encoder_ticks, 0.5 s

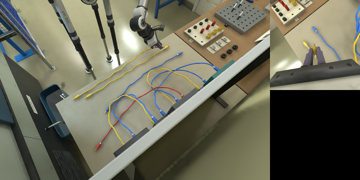R joints -79 108 104 132 121 86 -121, 647 220 92, 29 56 -78, 88 -47 0, 13. Torso joints 675. Base. Camera 1066 -259 769, -35 24 -90, 58 82 -1
1153,3278,3230,3551,3422,3026,673,13,675,0,0,2048

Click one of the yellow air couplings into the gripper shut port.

1156,3270,3077,3399,3318,2922,1061,0,676,0,0,2048
